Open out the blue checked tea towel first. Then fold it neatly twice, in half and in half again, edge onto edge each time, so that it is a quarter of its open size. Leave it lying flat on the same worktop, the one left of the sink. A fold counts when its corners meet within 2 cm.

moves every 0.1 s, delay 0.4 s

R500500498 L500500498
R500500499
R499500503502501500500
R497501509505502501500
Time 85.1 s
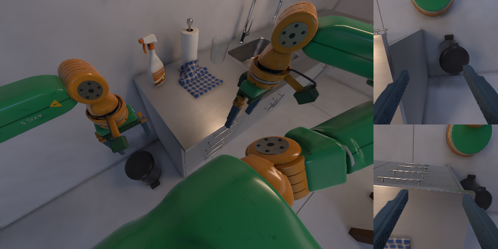C557 R543579301501600500418501443080e584528274 L463590284500600500418500443080e429531244 E465557

R495502516508503502500
R493502524511504503500
R492501532514505504500
R491499538517505506500
R489496544520505507500
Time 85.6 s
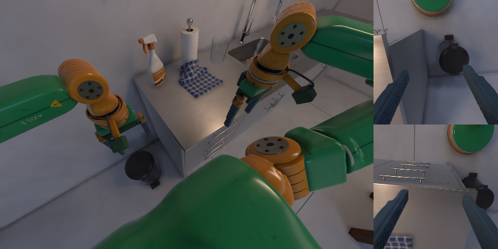C557 R543579302501600502417502444080e584528274 L463590284500600500418500443080e429531245 E465557

R486492550523505508500
R484487554526504509500
R482482555528502510500
R478475554530499511500
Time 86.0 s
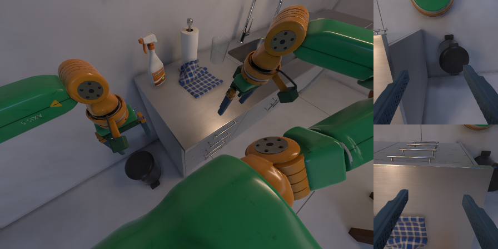C557 R540580316496598521413507450080e584529276 L463590284500600500418500443080e429531244 E465557

R474468551532496512500
R469463546532493513500e499506506
R464459536532489513500e498507507
R458458524532484512500e498508507
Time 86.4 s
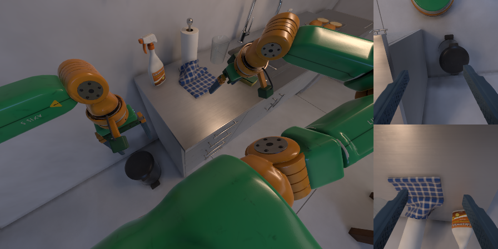C557 R534576338487584552410512458080e584532279 L463590284500600500418500443080e429531244 E465557

R452459511531479510500e498509508
R448465495529474507500e497509508
R445474479526470505500e496512509
R443487464523466501500e497514509
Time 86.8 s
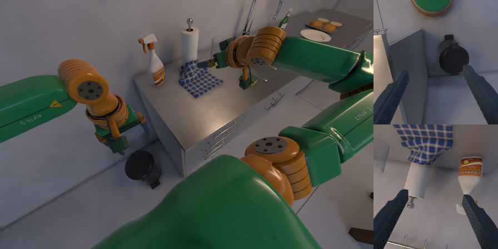C557 R522562358469552580412516456080e583536283 L463590284500600500418500443080e429530244 E465557

R445502451520463496500e495513510
R451520440517462491500
R461533435517462485500
R472537436522464480500
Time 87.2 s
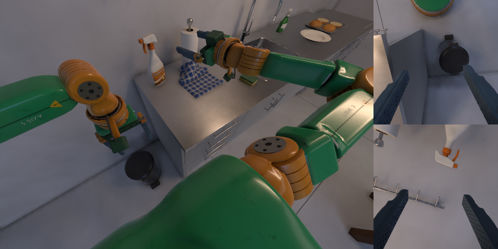C557 R501549358437515577429529436080e582539286 L463590284500600500418500443080e429530244 E465557

R484543442527467476500
R496549451530470473500
R506555464531472471500
R515559478531476469500
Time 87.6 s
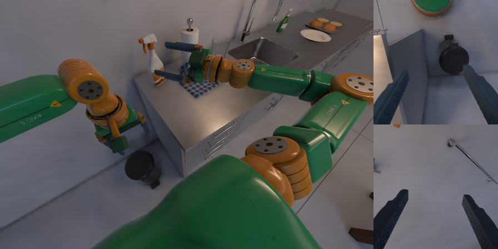C557 R481555337408510538473554420080e580545289 L463590284500600500418500443080e430530244 E465557

R522558493530481469500
R528554506528485469500e495506506 Le501502501
R532547517528489469500
R535538527529492470500
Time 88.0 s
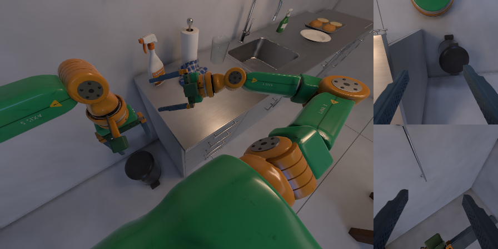C557 R478575317407537505529581449080e579548292 L463590284500600500418500443080e430530244 E465557

R536529533527496472500
R534518537525499474500
R532509538524501477500
R529501537523502480500
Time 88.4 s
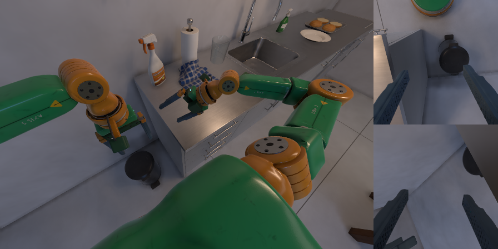C557 R489597319430571508570571493080e577551294 L463590284500600500418500443080e429531244 E465557

R526495534521503483500
R523491531519504485500
R520489526517504488500
R516488521515504490500
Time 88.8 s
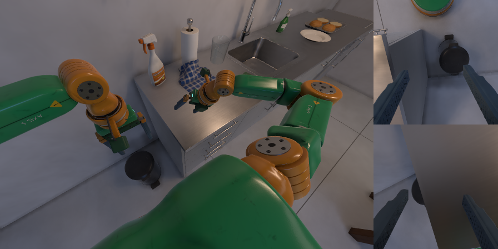C557 R503606334459584534591538516080e575553295 L463590284500600500418500443080e429531244 E465557

R513489516512504492500
R509490511509503494500
R506493507506502497500
R503496503504501498500
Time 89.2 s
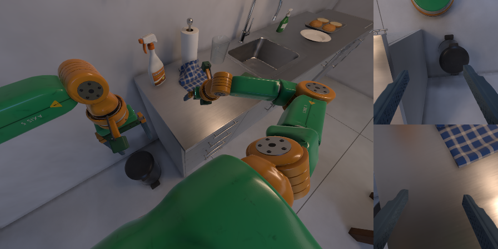C557 R513603348479579558597512519080e574554296 L463590284500600500418500443080e429531244 E465557

hold
hold
hold
hold
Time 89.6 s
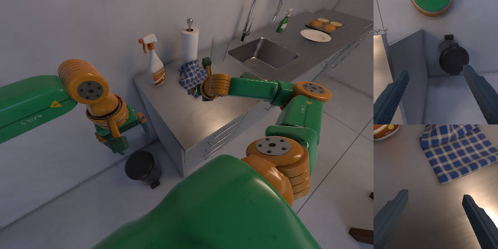C557 R518599353488572569599501516080e573555297 L463590284500600500418500443080e429531244 E465557

R499499497
R499499496
hold
hold
hold
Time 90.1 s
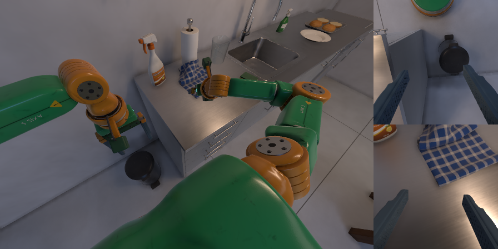C557 R518599354489571570599500516080e573555297 L463590284500600500418500443080e429531244 E465557

R501508514501500501496
R502517530501500501492
R502523542502500500500
R502525547503500500496
R503527547503500501500
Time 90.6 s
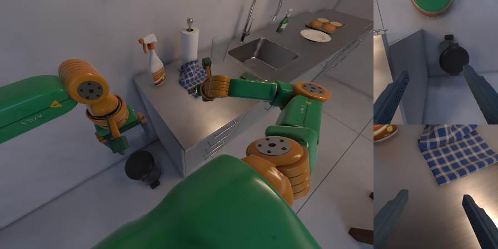C557 R518599353489571570599500516080e573555297 L463590284500600500418500443080e429531244 E465557

R503527544503500501500
R501526538504501501500
R500525533
R499524528503500500500
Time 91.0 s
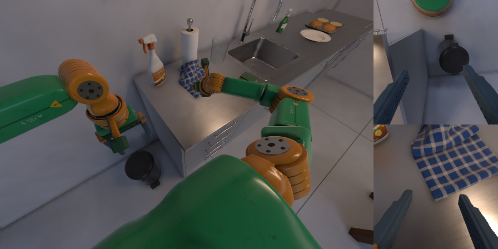C557 R519608370489570571599500516068e568561300 L463590284500600500418500443080e429531244 E465557

R499523524
R499520515
R500517505
R500514499
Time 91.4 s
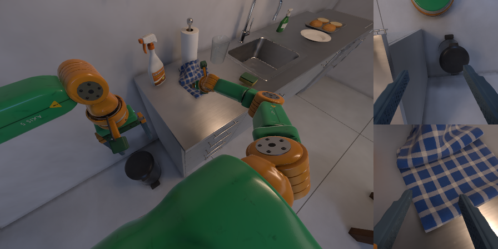C558 R520619387488567573599501515068e556568303 L463590283500600500418500443080e429531244 E465557

R500511498
R500508497
hold
hold
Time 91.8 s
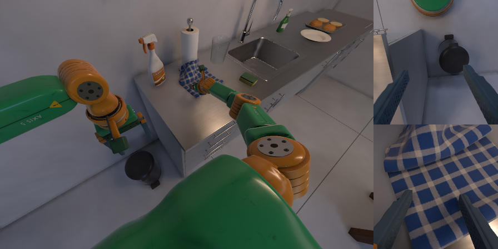C558 R520629394488566574599500516068e545572305 L463590283500600500418500443080e430531244 E465557

R500508499498501501500
hold
hold
R500507489496500501500
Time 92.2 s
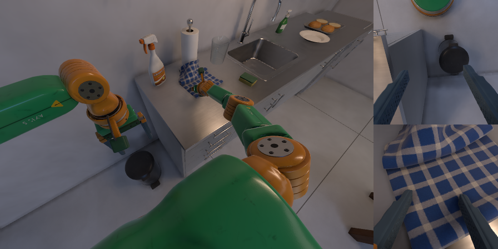C557 R519630396488565575599499516068e541573307 L463590284500600501418500443080e430531246 E465557

R500507478494500501500
R501506469493500501500
R501505464492499500500
R501504462491499500500e526492495
